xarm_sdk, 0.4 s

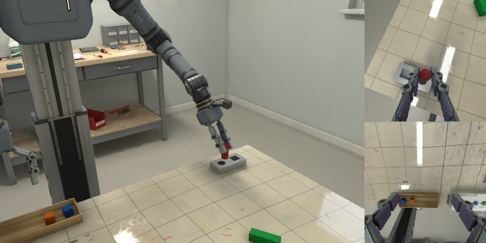R 531 -216 235, 0 0 -100, 0 -100 0, 106. L 420 436 101, 47 17 -86, 34 -94 0, 23. Camera 1194 -165 604, -80 46 -39, 51 86 -4
right.set_servo_cartesian([531.3, -215.7, 235.5, 179.9, 0.2, 0.0])
right.set_gripper_position(850)
left.set_servo_cartesian([420.3, 435.5, 101.3, 180.0, -30.1, 20.1])
left.set_gripper_position(186)

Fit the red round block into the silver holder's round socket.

right.set_servo_cartesian([531.6, -215.6, 235.4, 179.9, 0.1, 0.0])
left.set_servo_cartesian([397.6, 436.3, 92.0, 179.9, -29.9, 20.1])
left.set_gripper_position(0)
